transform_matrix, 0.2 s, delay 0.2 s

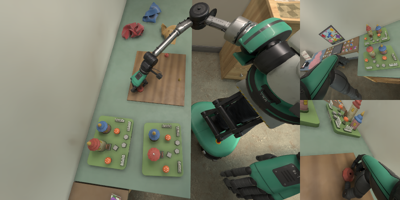R 577 -380 15, 0 0 -100, 97 23 0, 29, tips 16 16 107, 16 78 108, 7 44 74, -10 40 66, -21 39 59. L 438 153 361, 0 0 -100, -100 0 0, 96, tips 15 12 123, 21 -106 124, 4 -106 125, -13 -107 122, -28 -104 102. Base. Camera 655 30 797, -12 -37 -92, -92 39 -3
right matrix: -0.234 0.972 -0.003 0.577 0.972 0.234 0.001 -0.380 0.001 -0.003 -1.000 0.015; gripper: 0.029; thumb: 0.016 0.016 0.107; index: 0.016 0.078 0.108; middle: 0.007 0.044 0.074; ring: -0.010 0.040 0.066; little: -0.021 0.039 0.059
left matrix: 0.000 -1.000 -0.001 0.438 -1.000 0.000 0.000 0.153 0.000 0.001 -1.000 0.361; gripper: 0.096; thumb: 0.015 0.012 0.123; index: 0.021 -0.106 0.124; middle: 0.004 -0.106 0.125; ring: -0.013 -0.107 0.122; little: -0.028 -0.104 0.102
base: 0.000 0.000 0.000

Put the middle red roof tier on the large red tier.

right matrix: -0.234 0.972 -0.001 0.577 0.972 0.234 0.001 -0.380 0.001 -0.001 -1.000 0.004; gripper: 0.025; thumb: 0.016 0.020 0.106; index: 0.016 0.073 0.108; little: -0.021 0.040 0.059
